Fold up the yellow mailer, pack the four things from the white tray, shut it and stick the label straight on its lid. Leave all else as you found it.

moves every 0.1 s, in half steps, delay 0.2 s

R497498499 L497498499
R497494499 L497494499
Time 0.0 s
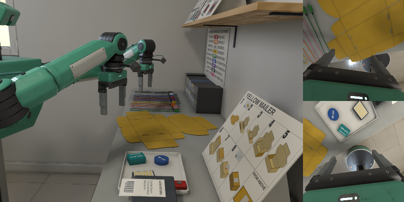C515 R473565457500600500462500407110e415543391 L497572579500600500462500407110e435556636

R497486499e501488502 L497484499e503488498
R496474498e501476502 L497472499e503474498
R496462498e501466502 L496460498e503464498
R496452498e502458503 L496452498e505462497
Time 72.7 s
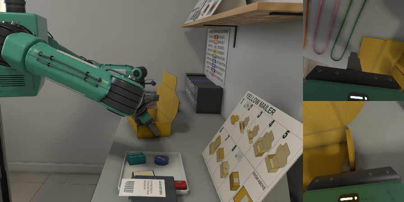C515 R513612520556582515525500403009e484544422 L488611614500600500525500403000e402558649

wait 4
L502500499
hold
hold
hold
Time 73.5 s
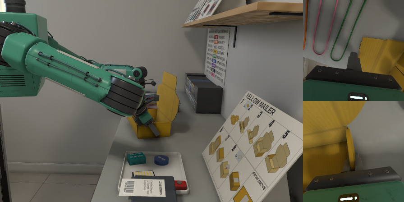C515 R513612520556582515525500403009e484544422 L488611614500600500525500403000e402558649

L498514497e502500499
L496528493
L496526490
L500514486
L505504482
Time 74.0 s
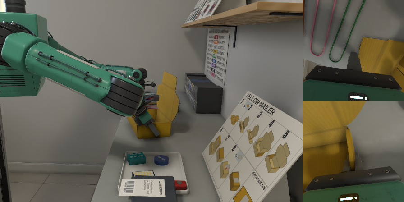C515 R513612520556582515525500403009e484544422 L488614613500600500525500403000e402558648

L506500480
L507490484
L505478482
L506466480493500497500
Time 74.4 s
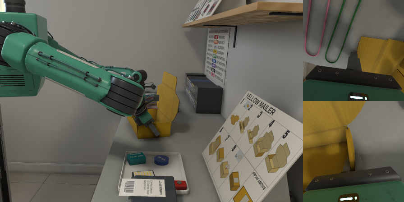C515 R513612520556582515525500403009e484544422 L488616611500600501526501403000e403559647

L506462475485500495500
L507462470480500494500
L508466464474502493500
L512478452470502493500
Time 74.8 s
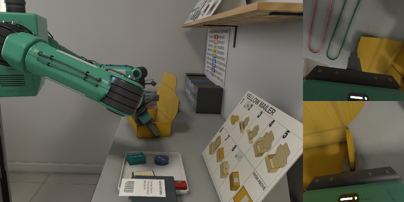C515 R513612520556582514525500403009e484544422 L489609610501600496526496404000e403557648

L514494444466500491500
L514520444468500487500
L508532460473500484500
L502536470480502484500
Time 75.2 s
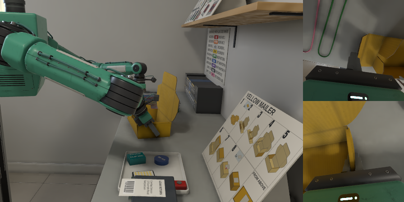C515 R513612520556582514525500403009e484544422 L491605601507597476525475406000e400561648

L501536478488502484500
L501536478496502486500
L499530477501502490500
L499514479500502488500
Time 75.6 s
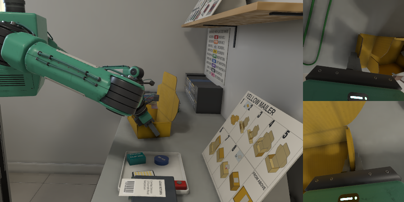C515 R513612520556582514525500403009e484544422 L492608599517592465521462410000e396563648

L500498481495502484516e481502507
L506482475491504478500
L512466466489506471534
L515462464489506467500
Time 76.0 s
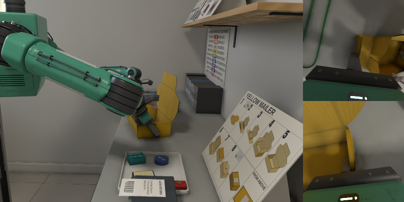C515 R513612520556582514525500403009e484544422 L492608598524590464518460410000e392564649

L518466458489506467519
L520474445489508467500
L519480436491508468503
L514490439496504474500
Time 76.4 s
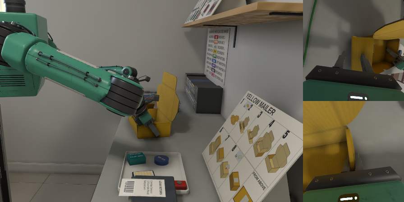C515 R513612520555582515525500403009e484544422 L495601591541580456505450413052e388566650

L509498447501502483500
L506500454509498492500
L504500462515492498491
L501496468524486501500
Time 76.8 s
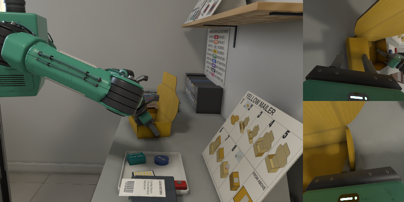C515 R513612520555582515525500403009e484544422 L499598579554570452492448415055e387571646

L499496479531482504491
L499496487523488502500
L500500496510494501491
hold
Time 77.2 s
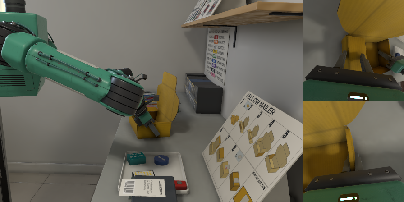C515 R513612520555582515525500403009e484544422 L499597573557576469500462408041e393573642

L500502500501500502495
L500502500
hold
hold
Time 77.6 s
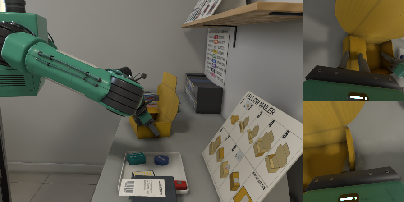C515 R513612520555582514525500403009e484544422 L499597572558577474503466406029e395573641

L495514496521486503500
L491526496543472504497
R499520498 L494536499548470505500
L498542501539474506490
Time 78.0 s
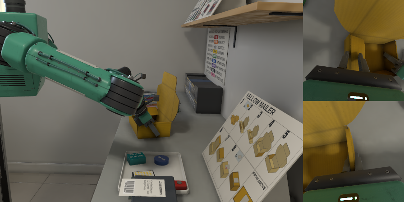C515 R513612520555582514525500403009e484544422 L498599572558581491513480403026e399575638

L500546507524482504490
L499554506509492504490
L499552506503498505490e495508496
L500546500500500504493
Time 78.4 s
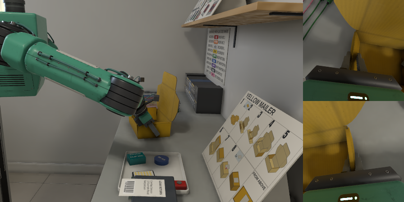C515 R513612520555582515525500403009e484544423 L498604574557581515526499403015e404577632

L501532497
L501534497
L501538497499500506500
L502540496499500506500
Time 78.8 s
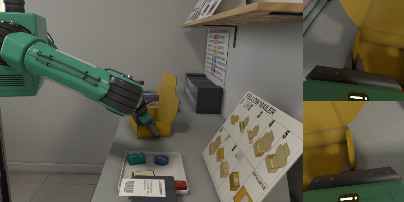C515 R513612520555582514525500403009e484544423 L498608574557580515526500403009e403578632

L502538496
L502536496
hold
hold
